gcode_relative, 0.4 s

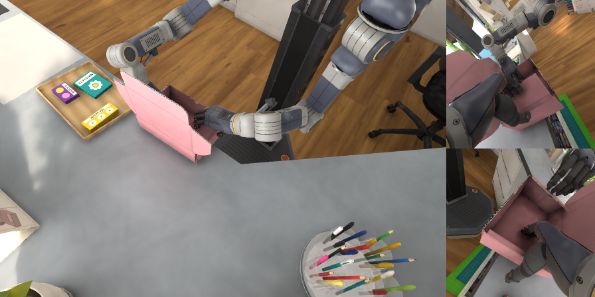R 449 -216 773, -2 -10 -99, -14 98 -10, 96, tips 15 -12 123, 21 106 124, 4 107 125, -13 107 121, -28 104 102. L 406 -10 853, 4 -27 -96, -12 95 -28, 50, tips 15 -14 124, 21 -79 126, 4 -80 125, -12 -80 122, -27 -82 109. Base. Camera 808 282 1554, -45 -26 -86, -65 75 11

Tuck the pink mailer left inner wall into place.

T1 G91 G1 X0.0 Y-0.3 Z-0.1
T2 G91 G1 X1.1 Y-4.6 Z-12.5 A7.2 B0.9 C0.1 S50.5
T2 M100 (index) 0.1 0.3 -1.0
